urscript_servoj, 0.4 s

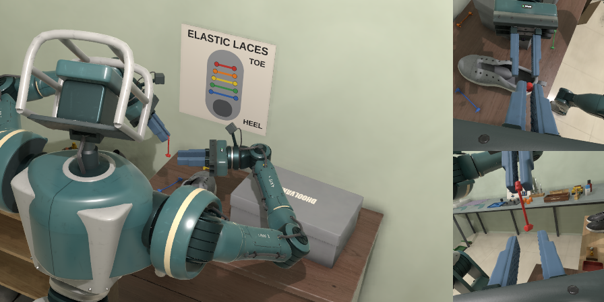R joints 54 27 -51 81 -42 78 -77, 436 5 211, -43 90 -6, 90 44 0, 24. L joints 94 47 -73 116 -76 69 -4, 418 52 277, 16 -60 -79, -97 -26 0, 8. Torso joints 404. Base. Camera -767 -614 1113, 78 32 -54, 42 -91 7
servoj([0.9360, 0.4677, -0.8927, 1.4107, -0.7258, 1.3592, -1.3461]) # right
rq_move(200) # right
servoj([1.6370, 0.8143, -1.2693, 2.0287, -1.3312, 1.1972, -0.0648]) # left
rq_move(238) # left
set_torso([0.404])
set_base([0.000, 0.000, 0.0000])

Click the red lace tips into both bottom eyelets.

rq_move(243) # left
set_base([0.000, 0.000, -0.0001])
